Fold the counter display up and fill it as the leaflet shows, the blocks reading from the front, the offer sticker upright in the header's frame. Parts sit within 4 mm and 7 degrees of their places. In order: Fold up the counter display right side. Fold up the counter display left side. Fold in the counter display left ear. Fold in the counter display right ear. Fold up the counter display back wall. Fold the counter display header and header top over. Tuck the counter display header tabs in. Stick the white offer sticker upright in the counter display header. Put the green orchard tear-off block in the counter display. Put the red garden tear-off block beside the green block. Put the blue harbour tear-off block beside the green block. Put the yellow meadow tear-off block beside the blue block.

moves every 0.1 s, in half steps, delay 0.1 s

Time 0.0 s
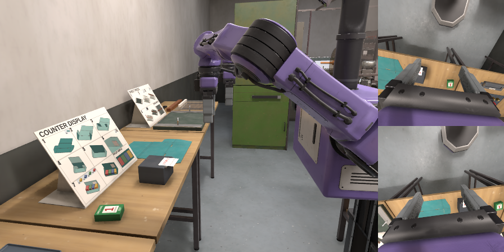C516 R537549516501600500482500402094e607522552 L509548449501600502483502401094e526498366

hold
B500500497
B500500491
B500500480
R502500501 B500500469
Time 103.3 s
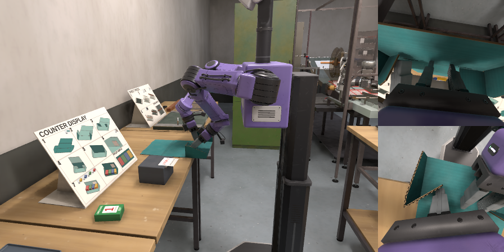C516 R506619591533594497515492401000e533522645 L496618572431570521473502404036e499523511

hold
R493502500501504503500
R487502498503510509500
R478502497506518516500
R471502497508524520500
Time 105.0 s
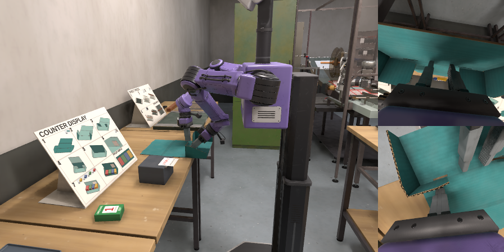C516 R492617596507599485465488407000e542521652 L497618572431570521473502404036e499523511

R472490549462490520500
R476494547462496520500
R477496542462506520500
R478498540464516522500
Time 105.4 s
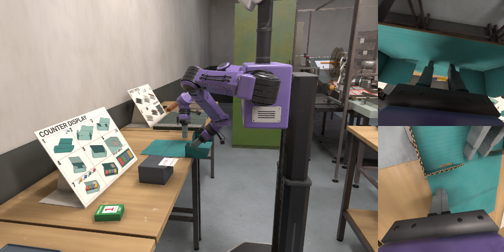C516 R488616604498593465473465410000e554526658 L497618572431570521473502404036e499523510

R477500538465522520500
R478500536465526520500
R479502534466526518500
R482502531464528517500
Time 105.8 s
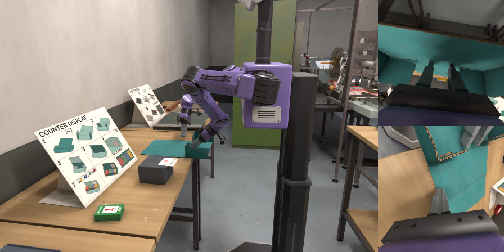C516 R484615610484584448470445422000e564530660 L497618572431570521473502404036e499523510

R482504527463528519500
R484504520463528519500
R486506514465528520500
R487508508467526521500
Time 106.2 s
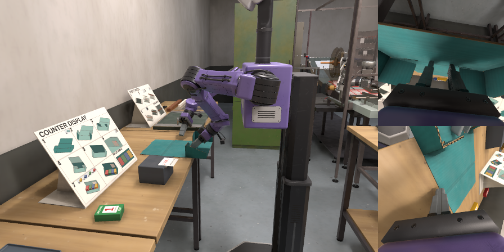C516 R482616614467569436466428439000e570533661 L497618572431570521473502404036e499523510

R488514504469526520500
R490518501472524520500
R491520499476520518500
R493518500481516514500
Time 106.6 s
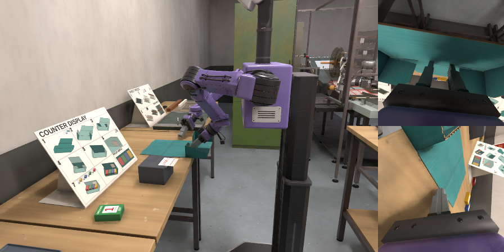C516 R480618614451553431467415458000e573537661 L497618572431570521473502404036e499523510

R494512498489510509500
hold
hold
hold
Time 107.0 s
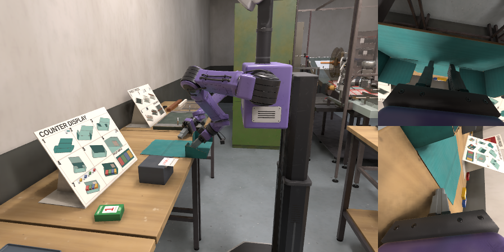C516 R479620614443544431470410467000e573539661 L497618572431570521473502404036e499523510

hold
L498498499499500494500
L499494497497500491507e484504477
L501490498496500485500
L505486496495500482517e473510461
